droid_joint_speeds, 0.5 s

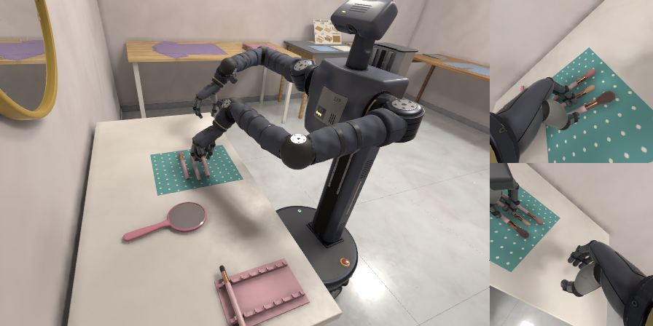R joints 55 91 -54 127 68 -60 46, 453 -368 900, 0 5 -100, 100 -4 0, 39, tips 15 20 125, 21 74 125, 4 74 126, -12 75 122, -27 77 109. L joints 79 -3 -87 82 42 -85 81, 545 -144 837, 0 0 -100, -100 7 0, 16, tips 14 -31 124, 24 -61 126, 6 -62 125, -10 -42 56, -22 -42 51. Torso joints 589. Base. Camera 799 629 1382, -40 -72 -57, -89 44 8

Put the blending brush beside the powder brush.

[0.00, 0.00, 0.00, 0.00, 0.00, 0.01, 0.00, 0.59, 0.000, 0.000, 0.000, 0.000, 0.000, 0.000, 0.000, 0.000, 0.000, 0.000, 0.000, 0.000, 0.000, 0.000, 0.000, 0.06, 0.57, 0.10, 0.43, 0.12, 0.02, -0.17, 0.71, 0.002, 0.003, 0.000, 0.000, -0.008, 0.000, 0.000, -0.004, 0.000, 0.000, 0.002, 0.016, 0.001, 0.003, 0.014, 0.002, 0.000, 0.000, 0.000]
